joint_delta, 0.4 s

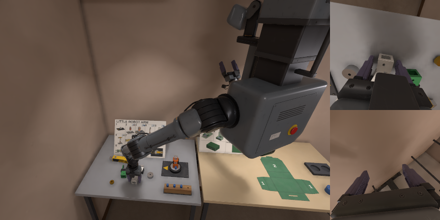R joints 0 -5 3 132 -6 5 -1, 502 -247 735, 68 0 73, 0 100 0, 94. L joints 36 45 -73 48 -48 -11 -128, 414 472 22, 0 0 -100, 51 86 0, 62. Torso joints 621. Base. Camera -361 591 1017, 79 -35 -50, -40 -92 1

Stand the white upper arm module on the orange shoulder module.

L500500500499500500500465 B500500500
